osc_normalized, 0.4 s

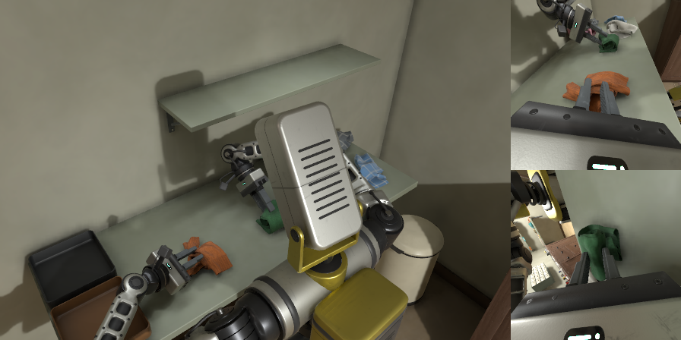R 400 -180 45, -78 -3 -62, 62 2 -78, 24. L 380 102 60, 20 -94 -28, -91 -8 -40, 17. Base. Camera -303 468 917, 61 -52 -60, -65 -76 0

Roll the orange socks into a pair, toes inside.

[0.044, 0.003, 0.055, 0.004, -0.073, 0.000, 0.50, 0.000, 0.000, 0.000, 0.000, 0.000, 0.000, 0.68, 0.000, 0.000, 0.000]
